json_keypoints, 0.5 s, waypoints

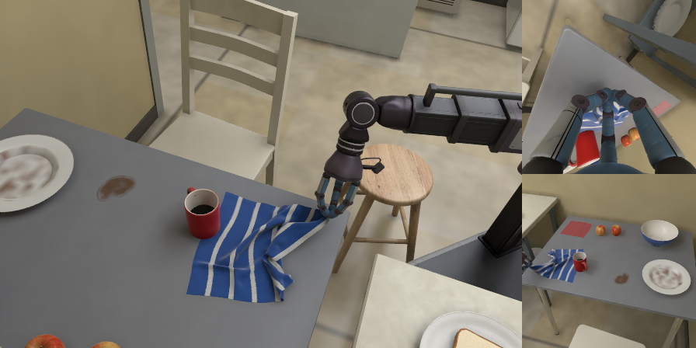R 634 -203 68, 30 32 -90, 57 70 43, 0, tips 0 -3 148, 1 7 148, -12 5 148. Camera 1090 312 897, -31 -60 -73, -91 41 5
{"arm": {"points": [597.7, -241.1, 175.8, 628.0, -210.1, 63.4, 639.3, -196.1, 72.1], "thumb": [0.0, -3.1, 147.6], "index": [0.8, 6.9, 148.2], "middle": [-11.5, 4.5, 147.5]}}

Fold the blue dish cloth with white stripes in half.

{"arm": {"points": [608.8, -300.5, 206.1, 658.5, -242.3, 111.2, 684.7, -229.5, 142.4], "thumb": [0.0, 17.3, 134.4], "index": [-21.8, -12.8, 127.8], "middle": [13.4, -7.9, 130.3]}}
